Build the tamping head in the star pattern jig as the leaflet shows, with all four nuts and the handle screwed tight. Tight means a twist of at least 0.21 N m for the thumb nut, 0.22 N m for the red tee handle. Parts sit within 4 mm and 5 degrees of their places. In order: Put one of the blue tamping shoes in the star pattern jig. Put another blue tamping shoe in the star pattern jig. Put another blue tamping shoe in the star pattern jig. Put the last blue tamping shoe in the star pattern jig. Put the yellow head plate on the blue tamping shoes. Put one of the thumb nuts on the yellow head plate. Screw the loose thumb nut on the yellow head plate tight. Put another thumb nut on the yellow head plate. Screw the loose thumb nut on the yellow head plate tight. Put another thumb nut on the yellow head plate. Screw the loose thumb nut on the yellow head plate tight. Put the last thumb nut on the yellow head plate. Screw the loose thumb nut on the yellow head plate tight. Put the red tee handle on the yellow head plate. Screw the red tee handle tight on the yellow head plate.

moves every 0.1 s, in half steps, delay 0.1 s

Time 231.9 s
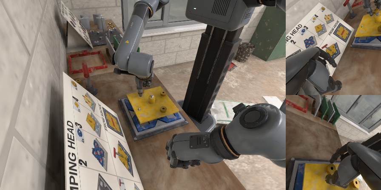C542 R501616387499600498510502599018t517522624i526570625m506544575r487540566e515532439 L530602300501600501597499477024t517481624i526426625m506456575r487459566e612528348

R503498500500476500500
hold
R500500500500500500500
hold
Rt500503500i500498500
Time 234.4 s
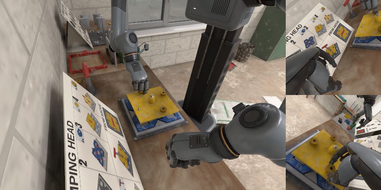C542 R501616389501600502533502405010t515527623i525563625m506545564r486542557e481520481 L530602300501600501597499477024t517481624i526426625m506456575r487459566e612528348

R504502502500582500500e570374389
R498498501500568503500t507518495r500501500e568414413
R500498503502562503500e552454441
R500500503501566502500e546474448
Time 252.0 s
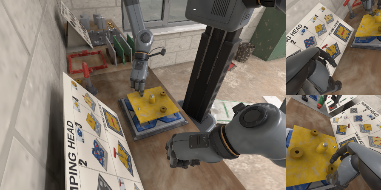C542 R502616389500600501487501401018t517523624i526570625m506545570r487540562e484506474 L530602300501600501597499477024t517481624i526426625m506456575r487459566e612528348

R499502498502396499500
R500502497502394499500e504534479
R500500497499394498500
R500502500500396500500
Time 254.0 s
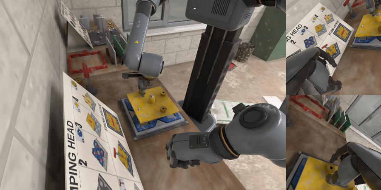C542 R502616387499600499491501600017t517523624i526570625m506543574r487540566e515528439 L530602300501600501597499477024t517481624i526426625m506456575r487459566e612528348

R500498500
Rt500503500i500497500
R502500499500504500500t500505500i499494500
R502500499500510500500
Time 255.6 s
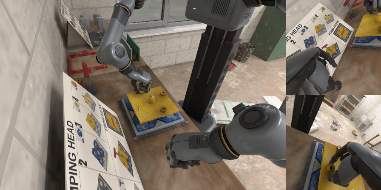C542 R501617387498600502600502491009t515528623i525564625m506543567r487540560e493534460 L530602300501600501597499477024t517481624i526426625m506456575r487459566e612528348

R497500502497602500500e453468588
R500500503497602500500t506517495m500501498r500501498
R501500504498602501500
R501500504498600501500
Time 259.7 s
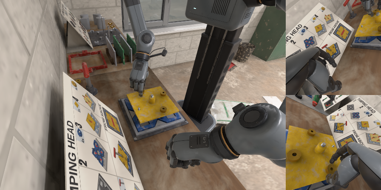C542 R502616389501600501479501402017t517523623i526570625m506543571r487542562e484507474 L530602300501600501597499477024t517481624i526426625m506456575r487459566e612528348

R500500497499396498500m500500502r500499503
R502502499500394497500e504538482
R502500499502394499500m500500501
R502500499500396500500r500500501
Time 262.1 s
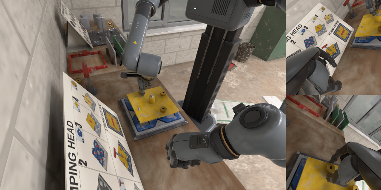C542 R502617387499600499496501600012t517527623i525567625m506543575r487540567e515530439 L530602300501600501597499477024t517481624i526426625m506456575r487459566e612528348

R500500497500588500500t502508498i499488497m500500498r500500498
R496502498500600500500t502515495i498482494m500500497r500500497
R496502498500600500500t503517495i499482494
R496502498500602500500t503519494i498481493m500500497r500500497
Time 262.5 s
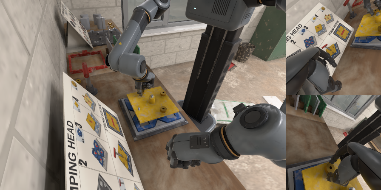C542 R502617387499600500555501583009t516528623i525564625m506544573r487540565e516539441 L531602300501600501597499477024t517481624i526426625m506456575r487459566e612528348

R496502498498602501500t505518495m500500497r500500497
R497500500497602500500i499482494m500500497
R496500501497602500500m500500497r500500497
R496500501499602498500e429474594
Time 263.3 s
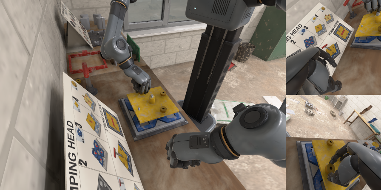C542 R501617388499600502584502445009t514528623i525563625m506544566r487540559e484529474 L530602300501600501597499477024t517481624i526426625m506456575r487459566e612528348

R501502504498600501500
R505502503497594500500t507519495m500501499r500501499
R510500503499590498500
R508500504500580500500e565378395
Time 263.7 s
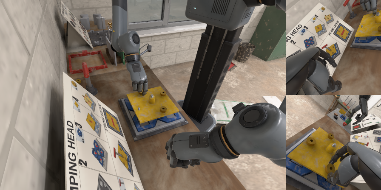C542 R501617389500600502531502405009t514528623i525563625m506544564r487541558e482514478 L530602300501600501597499477024t517481624i526426625m506456575r487459566e611528348

R505500503501568502500
R505500503500562503500t510519494i499486494r500501500e554452436 L504498499
R507500502500564503500e544472450
R507500502501578502500e543484451
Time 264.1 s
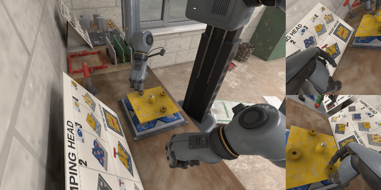C542 R502617388503600500468501405009t513527623i525561624m506545564r486542557e494495460 L530602300501600501597499477024t517481624i526426625m506456575r487459566e612528348

R508500501501592502500e525508464
R510500500502598503500e499544486
R511500501502600503500e480574498
R508498501504602502500e488582492
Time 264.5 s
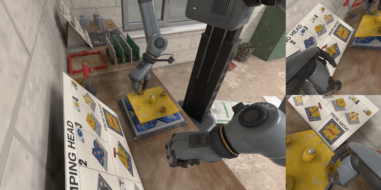C542 R502617389503600499416501446010t514527623i525562624m506545564r486543557e498498454 L530602301501600501597499477024t517481624i526426625m506456575r487459566e612528348

R509500498503602500500t509520494i498483494
R510500497501600502500
R509498495501588502500e531542462 L500500497
R506498495503550500500
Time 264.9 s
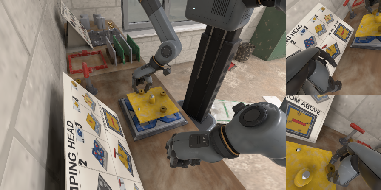C542 R503617388501600498402502520009t516528623i525563625m506545564r486543557e498513450 L531602301501600501597499477024t517481624i526426625m506456575r487459566e612528348

R505500496
R502500496500500500500
hold
R500500500500500500500
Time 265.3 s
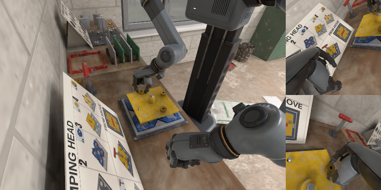C542 R503617388501600498409502542009t517529623i525564625m506545564r486543557e501516448 L530602300501600501597499477024t517481624i526426625m506456575r487459566e612528348

hold
Rt505518495
hold
R500500497t504514496i499486495
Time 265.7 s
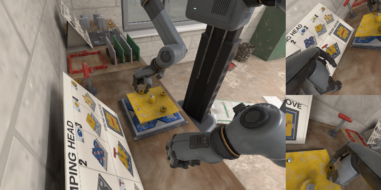C542 R503617388501600498410502543009t518529623i525564625m506545564r486543557e501515448 L531602300501600501597499477024t517481624i526426625m506456575r487459566e612528348

R500500497500492500500t501505499i499495499
R501500494500478500500t500500499i500501500
R499500496500444500500t500499500i500501500
R495500497500410500500t501498500i500501500e475458530
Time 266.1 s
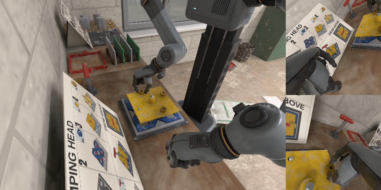C542 R503617388501600498408502539010t517528623i525565625m506545564r486543557e500515449 L530602300501600501597499477024t517481624i526426625m506456575r487459566e612528348

R497498500500396500500t501498500i500501500
R497498502500392500500t500497500i500503500e459470558
R497500502500390500500t499497500e452486571
R498500501500392500500t500498500m500500501e449504581
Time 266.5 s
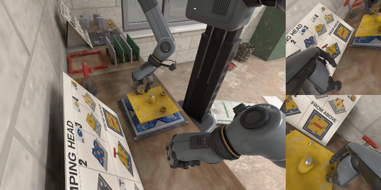C542 R503617388502600499403501474014t518525623i525567625m506545564r486543557e493507457 L531602300501600501597500477024t517481624i526426625m506456575r487459566e612528348

R497500500500392500500t500499500m500499505r500498504
R499502498499390498500m500500506r500497506
R499500498499390498500m500500506r500498507
R499500498499392498500t499500501m500500506r500499506
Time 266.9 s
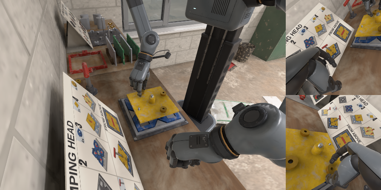C542 R502617389501600501463501407017t518523623i526570625m506544568r487541560e485507472 L530602300501600501597499477024t517481624i526426625m506456575r487459566e612528348

R499500498499392498500m500500505
R499500498500392500500t499500500e499530493
R500500497500392500500r500500501
R502500499502392499500m500500501
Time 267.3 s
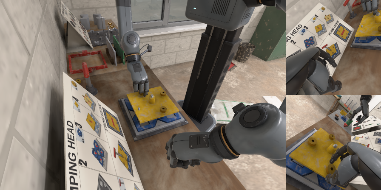C542 R502617389500600501533501406018t517523624i526570625m506544574r487540566e483511475 L530602300501600501597499477024t517481624i526426625m506456575r487459566e612527348

R503500498502392499500
R503498498502392499500
R504500499502392499500
R505498496500392500500
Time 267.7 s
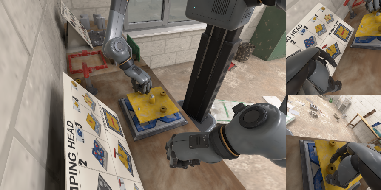C542 R501617388499600501595502470018t517523623i526570625m506544575r487540566e489520463 L530602300501600501597499477024t517481624i526426625m506456575r487459566e611527348

R506498498500392500500e576568425
R506500501501392502500
R505502503501392502500
R506498501501392502500
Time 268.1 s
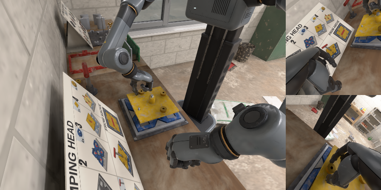C542 R501617387498600499587502550018t517523623i526570625m506544575r487540566e505533447 L530602300501600501597499477024t517481624i526426625m506456575r487459566e612527348

R506498501501394502500
R504498502501400502500e519474479
R502498503501438502500
R502498499500478500500
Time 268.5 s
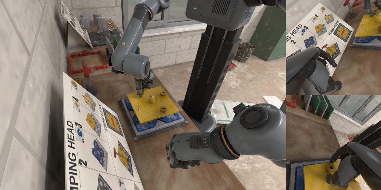C542 R502617387499600499526502597018t517523623i526570625m506544575r487540566e516534440 L531602300501600501597500477024t517481624i526426625m506456575r487459566e612528348

hold
hold
R501500502500504500500t500502500i500496500
R500500500500508500500t500505500i499494500
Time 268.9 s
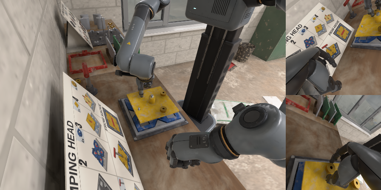C542 R502617387499600499516502599018t517523623i526570625m506544575r487540566e516533439 L530602300501600501597499477024t517481624i526426625m506456575r487459566e612528348

R500500500500518500500i499494500
R502500499500532500500t500504500i500499499
R500500497500562500500t501502500i500495499
R499500496500592500500t501508498i499489497m500500498r500500498
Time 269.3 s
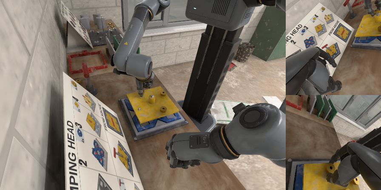C542 R502617387499600499530501595012t516526624i525566625m506544575r487540566e516536440 L530602300501600501597499477024t517481624i526426625m506456575r487459566e612528348

R496500498500602500500t502514496i499482494m500500497r500500497
R494500499500604500500t502517495i499481493
R494500499499604498500t503517495i498481493m500500497r500500497
R496500498497604500500m500500497r500500497
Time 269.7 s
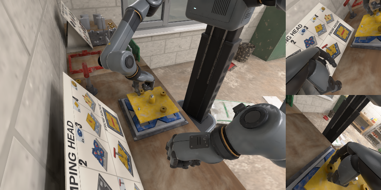C542 R501617387498600501587502550009t515528623i525563625m506544572r487540564e506537447 L530602300501600501597500477024t517481624i526426625m506456575r487459566e612528348

R496498501497606500500m500500497e416464594
R496498501497606500500m500500497r500500497
R497500502497606500500
R497498502497604500500t506517496m500500497r500501497
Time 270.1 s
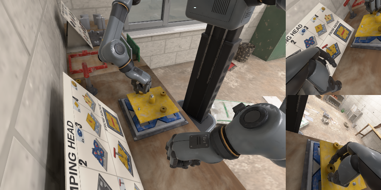C542 R501617388498600502596502471009t514528623i525563625m506544569r487540561e488530466 L530602300501600501597499477024t517481624i526426625m506456575r487459566e611527348

R498498504499604498500
R499500506498604501500t506517495m500500497r500501498
R504500505498604501500
R508500504499602498500
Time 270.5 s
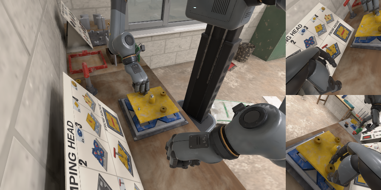C542 R501617388500600503546502411009t514528623i525563625m506544566r487541558e481520479 L530602300501600501597499477024t517481624i526426625m506456575r487459566e611527348

R508500504499592498500t506518495m500501498r500501499e560382402
R507498505501584502500t508518495i499484494e575408402
R505496503501584504500e572438417 L504500499
R505496503501590504500e563466432 L504498499
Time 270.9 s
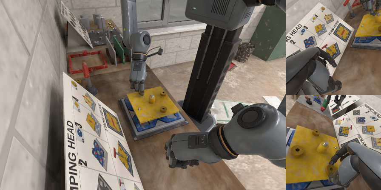C542 R502617388503600501483501401010t512527623i525561624m506545564r487542557e492497463 L530602300501600501597499477024t517481624i526426625m506456575r487459566e611528348

R505498503500594503500e540496453 L503498500
R507498502501598502500t510519495r500501500e509532475
R510498503502602503500e484566492
R510498503504604502500e482588494
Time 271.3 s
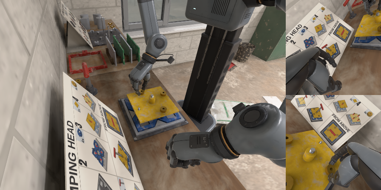C542 R502617388503600498424501435010t512527623i525561624m506545563r486542556e499497454 L530602300501600501597499477024t517481624i526426625m506456575r487459566e612528348

R510498503503598500500e504572482
R500500497498466501500t513518495e506472501
R501498492498426501500
hold
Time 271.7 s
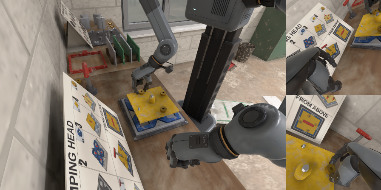C542 R502617389502600497403501477009t512528623i525562624m506545563r486543556e497505454 L531602300501600501597499477024t517481624i526426625m506456575r487459566e612528348

hold
hold
R508496491501492502500t504511498i499490497e497502502
R511494491502482503500t501502500i500498500e490506510
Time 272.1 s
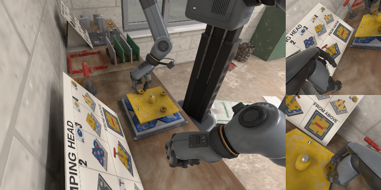C542 R502617389502600498406502467010t517528623i525562625m506545563r486543556e497502454 L530602301501600501597499477024t517481624i526426625m506456575r487459566e612527348

R511496491501462502500t500499500i500501500e471518534
R509496493500442500500t500498500e458520554
R503498498500434500500t501498500i500500499e457520562
R501500502500438500500t501498500i500501500
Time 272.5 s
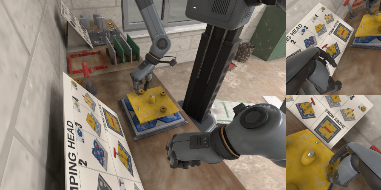C542 R503617388501600500414501449012t516526623i525565625m506545563r486543556e491505461 L531602300501600501597499477024t517481624i526426625m506456575r487459566e612527348

R498500504500460500500t501496500i501505500m500499503r500499503 L497498502
Rt500497500i500506500m500498507r500498506
Rm500499508r500497506
Ri500501500m500499507r500498506
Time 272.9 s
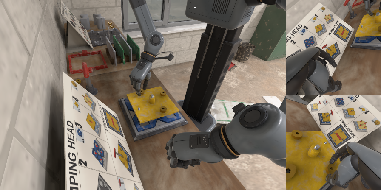C542 R502616389501600500438501422018t517522623i526569625m506544566r487542559e487506467 L530602300501600501597499477024t517481624i526426625m506456575r487459566e611527348

R501500502t500504500i500496500m500500506r500499505
Rt500505500i499495500r500500504
R498500501t500505500i499494500m500501502
Rt500504500i499494500
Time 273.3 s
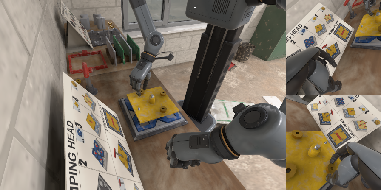C542 R503617389501600500437501422014t517525623i525568625m506543574r487540566e487506468 L530602300501600501597499477024t517481624i526426625m506456575r487459566e611527348

Rt500504500i500500499
R502500499t500504499i499494498 L504500499
Rt502514496i499484495m500500498r500500498
Rt503523492i498475490m500500497r500500497
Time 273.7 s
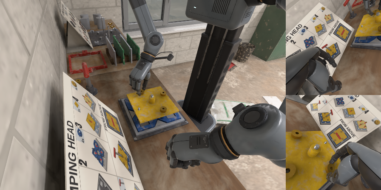C542 R502617389501600500437501422011t516527624i525567625m506544575r487540567e487506468 L531602300501600501597499477024t517481624i526426625m506456575r487459566e611527348

Rt503525491i498473489
Rt503526491m500500497r500500497
R501498502m500500497r500500497
R501498502500498500500m500500497
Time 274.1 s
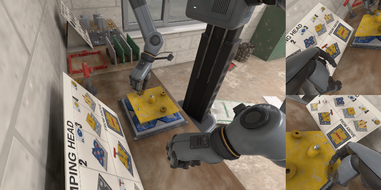C542 R502617389501600500437501422009t516529623i525564625m506544572r487540564e487507468 L531602300501600501597499477024t517481624i526426625m506456575r487459566e612527348

Rt504525491m500500497r500500497
hold
Rm500500497r500500497
hold
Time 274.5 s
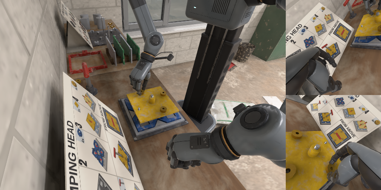C542 R502617389501600500437501422009t516529623i525565625m506544567r487540559e487507468 L531602300501600501597499477024t517481624i526426625m506456575r487459566e612527348

Rm500500497r500501498
hold
hold
Rm500501499r500501499
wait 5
R500498503
hold
hold
R501498502500510500500
